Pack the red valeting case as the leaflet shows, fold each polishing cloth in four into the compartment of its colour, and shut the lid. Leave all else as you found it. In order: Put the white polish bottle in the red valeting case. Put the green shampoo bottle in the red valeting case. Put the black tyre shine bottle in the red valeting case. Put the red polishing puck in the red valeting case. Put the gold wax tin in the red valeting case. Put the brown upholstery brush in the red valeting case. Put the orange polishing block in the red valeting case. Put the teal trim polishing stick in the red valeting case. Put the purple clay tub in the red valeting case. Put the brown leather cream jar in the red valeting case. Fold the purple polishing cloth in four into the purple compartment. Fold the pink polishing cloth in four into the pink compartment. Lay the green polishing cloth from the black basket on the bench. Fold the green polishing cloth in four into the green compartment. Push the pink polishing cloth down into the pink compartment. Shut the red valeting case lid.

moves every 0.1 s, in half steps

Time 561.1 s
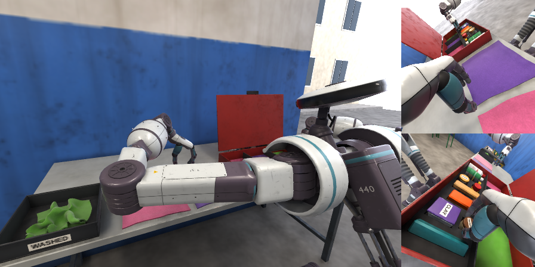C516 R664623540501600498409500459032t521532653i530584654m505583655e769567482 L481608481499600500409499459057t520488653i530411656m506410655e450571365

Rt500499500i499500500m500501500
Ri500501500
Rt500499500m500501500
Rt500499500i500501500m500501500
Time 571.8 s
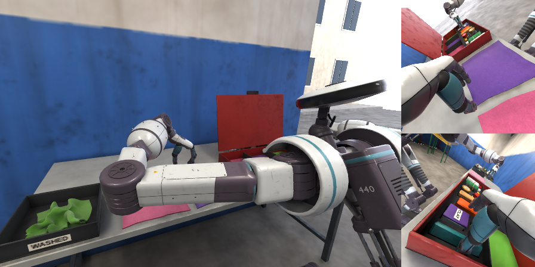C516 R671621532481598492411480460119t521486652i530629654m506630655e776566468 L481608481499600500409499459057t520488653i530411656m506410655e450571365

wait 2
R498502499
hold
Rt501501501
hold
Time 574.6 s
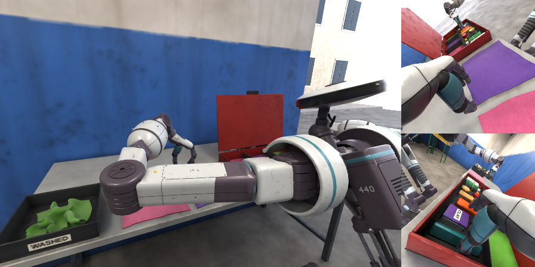C516 R671621532481598492410479461119t522486652i530629654m506630655e776566468 L481608481499600500409499459057t520488653i530411656m506410655e450571365

hold
hold
hold
hold
Rt500502500
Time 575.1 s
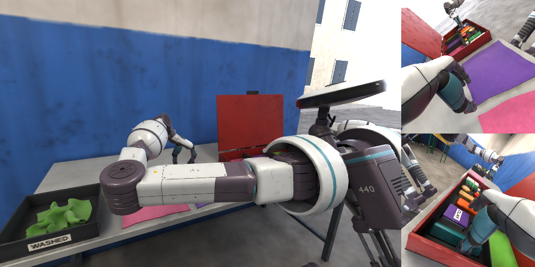C516 R671621532481598492410479461119t522486651i530629654m506630655e776566468 L481608481499600500409499459057t520488653i530411656m506410655e450571365

hold
Rt500503500
Rt500504501
Rt500506502
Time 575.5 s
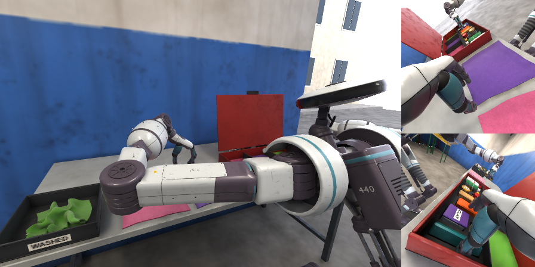C516 R671621532481598492410479461119t522487651i530629654m506630655e776566468 L481608481499600500409499459057t520488653i530411656m506410655e450571365

hold
hold
hold
Rt500503500
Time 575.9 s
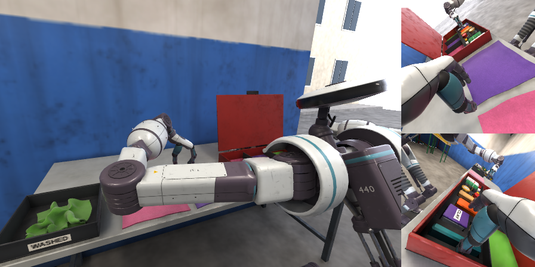C516 R671621532481598492410480461119t522490652i530629654m506630655e776566468 L481608481499600500409499459057t520488653i530411656m506410655e450571365

Rt500502500
hold
hold
Rt501503501
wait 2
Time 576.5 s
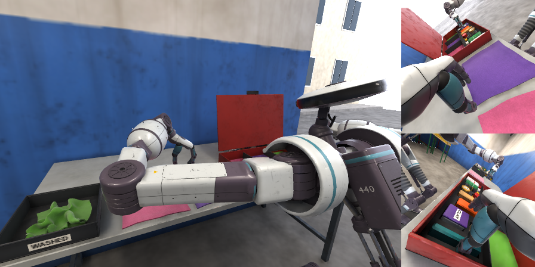C516 R671621532481598492410480461119t522490652i530629654m506630655e776566468 L481608481499600500409499459057t520488653i530411656m506410655e450571365

Rt501502500
hold
hold
hold
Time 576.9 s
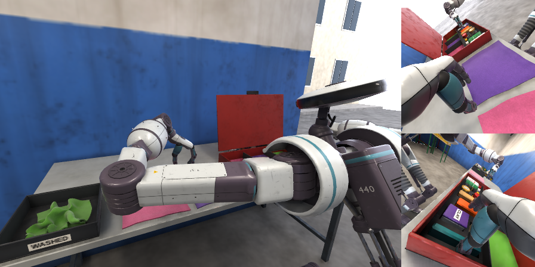C516 R671621532481598492410480461119t522490652i530629654m506630655e776566468 L481608481499600500409499459057t520488653i530411656m506410655e450571365

hold
hold
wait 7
Rt500501501
hold
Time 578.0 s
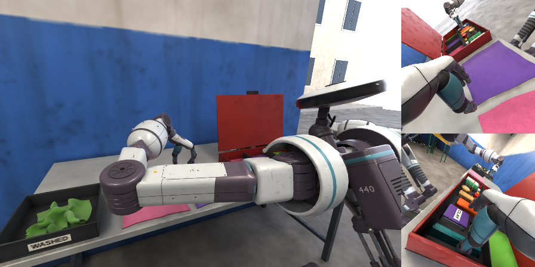C516 R671621532481598492410480461118t522491652i530629654m506630655e776566468 L481608481499600500409499459057t520488653i530411656m506410655e450571365

Rt500501500
hold
hold
Rt500502501
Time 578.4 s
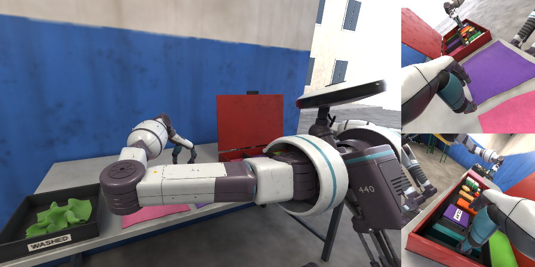C516 R671621532481598492410479461119t522490652i530629654m506630655e776566468 L481608481499600500409499459057t520488653i530411656m506410655e450571365

hold
hold
Rt500502500
Rt500501500
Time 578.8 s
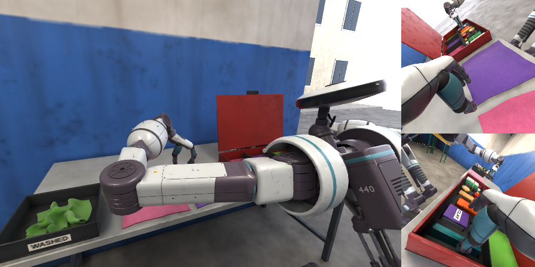C516 R671621532481598492410480461118t522491652i530629654m506630655e776566468 L481608481499600500409499459057t520488653i530411656m506410655e450571365

R502502501
R503498502
R503494502t500501500
R502486501
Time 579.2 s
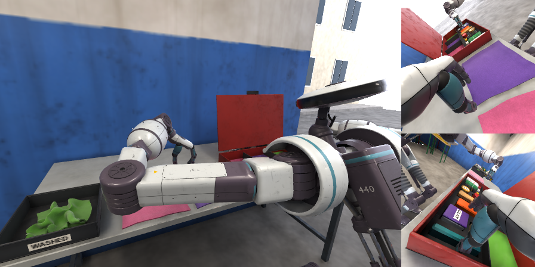C516 R672620533481598492411479461118t522491652i530629654m506630655e776566468 L481608482499600500409499459057t520488653i530411656m506410655e450571365

R502476501t499499500
R500464500t499496500
R498454499t499495500
R495446497
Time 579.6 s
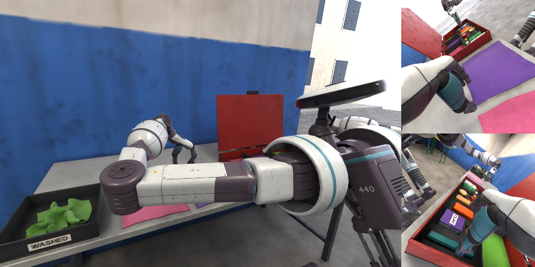C516 R672612533481598492411479461119t521487652i530629654m506630655e776565468 L481608481499600500409499459057t520488653i530411656m506410655e450571365

R491440492
R483438490t500499500
R477442487
R478452485
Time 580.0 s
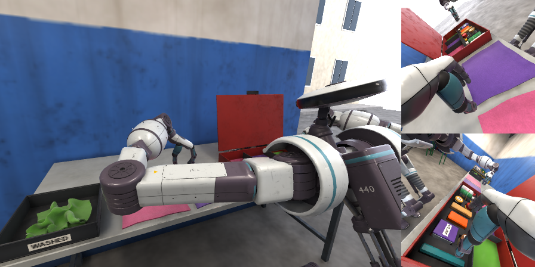C516 R668599530481598492411479461119t521486652i530629654m506630655e776565469 L481608481499600500409499459057t520488653i530411656m506410655e450571365

R480462486
R482472487
R487484490
R493492496
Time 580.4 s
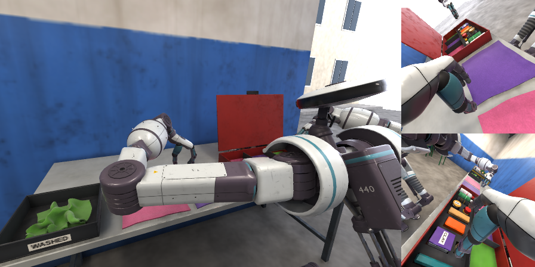C516 R665594528481598492410479461119t521486652i530629654m506630655e775565470 L481608481499600500409499459057t520488653i530411656m506410655e450571365

hold
hold
R500500500
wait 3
L502500501
L501500503 B499501500
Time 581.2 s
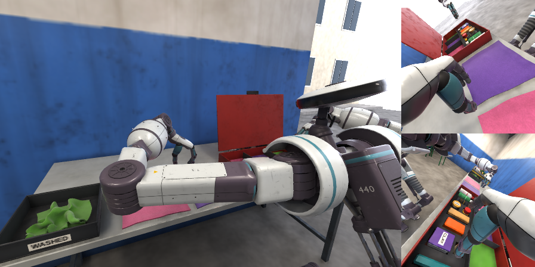C516 R665594528481598491411479461119t521486652i530629654m506630655e775565470 L481608482499600500409499459057t520488653i530411656m506410655e450571365

L502500504 B499502500
L502500504 B499503500
L504500505 B498503500
L505500507 B498503500
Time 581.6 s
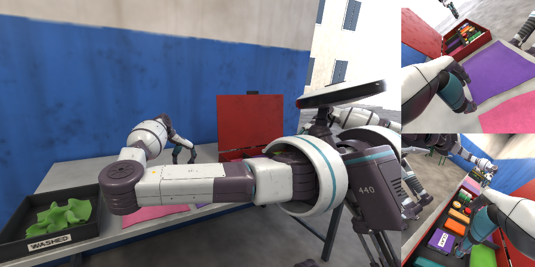C516 R664594527481598491411479461119t521486652i530629654m506630655e774565469 L481608482499600500409499459057t520488653i530411656m506410655e449571365

L505500507 B498504500
R500500500 L507500508 B497505500
L506502510 B496506500
L507500511 B496506500
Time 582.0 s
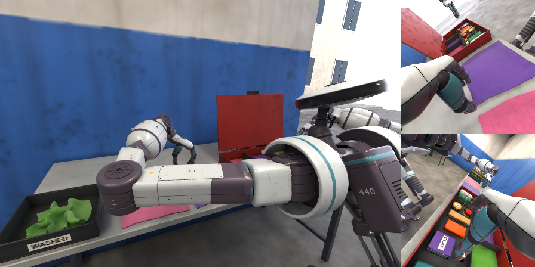C516 R662594525481598491411479461119t521486652i530629654m506630655e773565468 L481608481499600500409499459057t520488653i530411656m506410655e448572366

L509500512 B496506500
L511500513 B496507500
L510500515e499494513 B496508500
Re499504502 L508500514 B496508500
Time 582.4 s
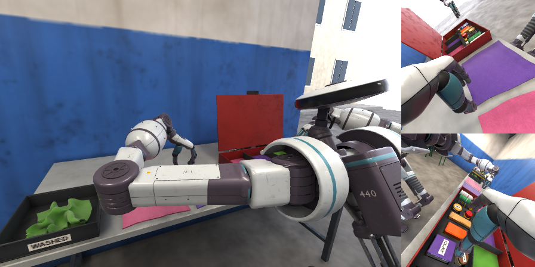C516 R660594522481598491411479461119t521486652i530629654m506630655e771564465 L481608482499600500409499459057t520488653i530411656m506410655e446572366

L510500515 B495508500
L513502517 B494509500
L514498520 B494510499
L512500519 B494510500
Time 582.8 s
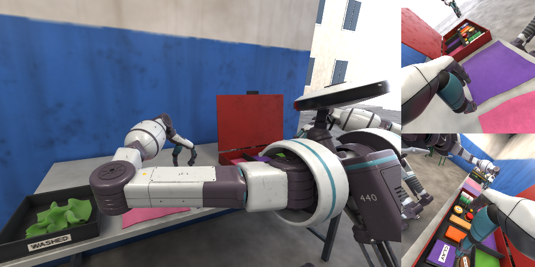C516 R658594518481598492411479461119t521486652i530629654m506630655e769565461 L482608482499600500409499459057t520488653i530411656m506410655e443573366

L512500519 B494511500
L514500520e501496519 B494511500
L516500521e501496519 B493511499
L517500523e500498523 B493512500
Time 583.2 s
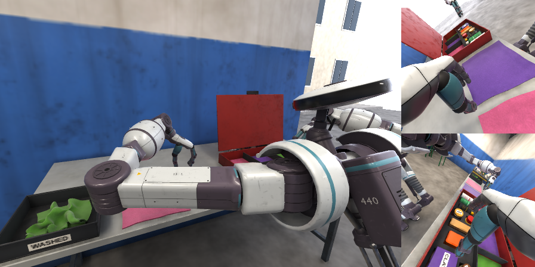C516 R655594513481598491410479461119t521486652i530629654m506630655e766564457 L481608482499600500409499459057t520488653i530411656m506410655e440572366

L519502523 B493512500
L514498524 B493513500
L516500525 B492513500
L518500524 B492513500
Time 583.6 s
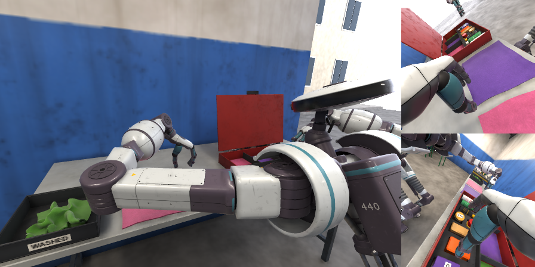C516 R651594508481598491410479461119t521486652i530629654m506630655e762565452 L481608482499600500409499459057t520488653i530411656m506410655e437573367

L518500524 B492513500
L519498527 B492514500
L519500527 B491515500
L517500526 B491515500
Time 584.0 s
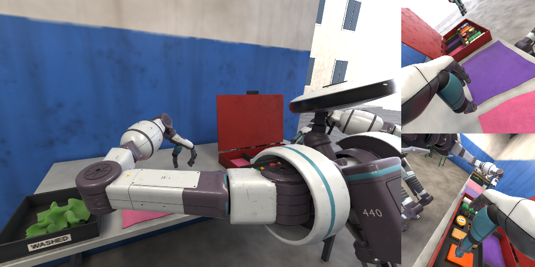C516 R647594503481598491410479461119t521486652i530629654m506630655e758565446 L481608482499600500409499459057t520488653i530411656m506410655e433574368

L517500526 B491515500
L519498527 B491515500
L523500529e505496528 B491515499
L521500528 B492515499
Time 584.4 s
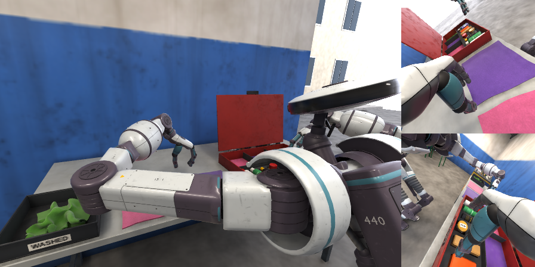C516 R643594497481598492410479461119t521486652i530629654m506630655e754565440 L481608482499600500409499459057t520488653i530411656m506410655e430574368

L521500528 B491515500
L521502528 B491515500
L521500528 B491515500
L520500530 B491516500
